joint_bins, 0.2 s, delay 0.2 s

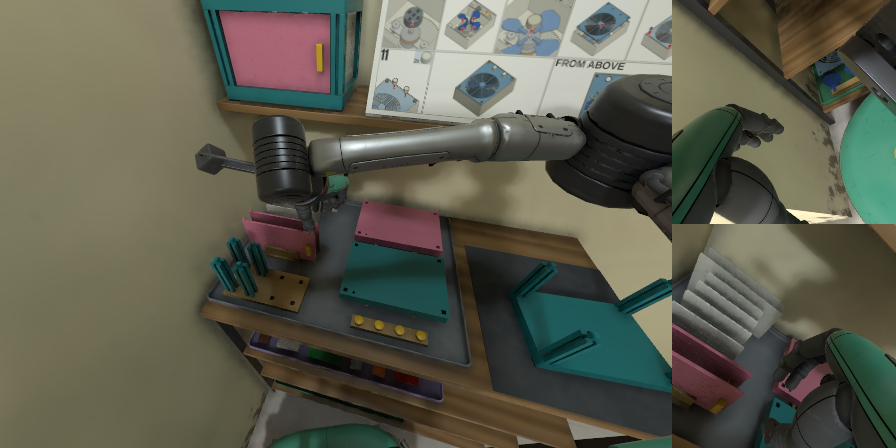R joints 108 23 -94 116 -123 102 -71, 470 -9 988, 10 -3 -99, 93 -35 11, 36, tips 15 21 124, 23 72 125, 6 72 125, -10 40 66, -22 39 60. L joints -49 8 -1 86 10 10 -9, 68 249 468, 4 6 -100, -99 10 -3, 96, tips 15 12 123, 21 -106 124, 4 -106 125, -13 -107 122, -28 -104 102. Torso joints 227. Base. Head -6 36. Camera 150 -9 1281, 71 -9 -70, -10 -99 2

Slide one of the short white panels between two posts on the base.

127 126 127 122 127 125 125 84 128 130 128 128 126 128 128 125 128 128 128 128 128 128 128 128 128 128 128 128 127 128 255 128 128 128 128 128 128 128 128 128 128 128 128 128 128 128 128 128 128 128 128 128
